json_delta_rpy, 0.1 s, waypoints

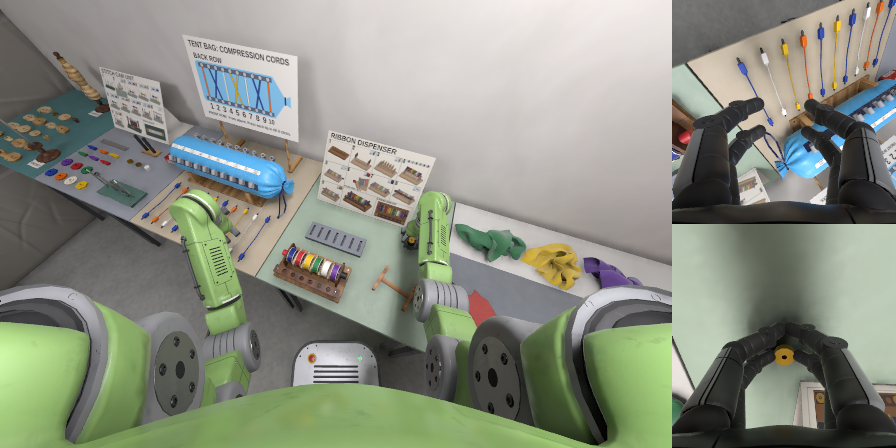R 521 -300 16, 0 0 -100, 31 95 0, 0, tips 18 -4 147, 18 7 147, -18 18 146, -18 -18 146. L 486 366 199, 40 25 -88, 58 67 45, 44, tips 18 30 147, 18 -30 147, -18 -30 147, -18 30 147. Base. Head 0 57. Camera 103 0 813, 54 0 -84, 0 -100 0

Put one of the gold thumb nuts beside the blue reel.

{"right": {"position": {"x": 0.2, "y": -1.0, "z": -0.1}, "rotation": {"roll": 0.3, "pitch": -0.4, "yaw": -0.3}, "thumb": {"thumb_x": 0.0, "thumb_y": 16.1, "thumb_z": -8.5}, "index": {"index_x": 0.0, "index_y": -24.3, "index_z": -13.7}, "middle": {"middle_x": 0.0, "middle_y": -21.9, "middle_z": -9.7}, "ring": {"ring_x": 0.0, "ring_y": 21.9, "ring_z": -9.7}}, "left": {"position": {"x": 0.2, "y": 0.4, "z": -0.2}, "rotation": {"roll": -0.1, "pitch": 0.1, "yaw": 0.0}, "thumb": {"thumb_x": 0.0, "thumb_y": -0.8, "thumb_z": 0.0}, "index": {"index_x": 0.0, "index_y": 0.2, "index_z": 0.0}, "middle": {"middle_x": 0.0, "middle_y": -0.2, "middle_z": 0.0}, "ring": {"ring_x": 0.0, "ring_y": 0.2, "ring_z": 0.0}}, "base": {"forward": 0.1, "left": -0.4, "turn_left": 0.0}, "head": {"pan": -0.2, "tilt": 0.0}}
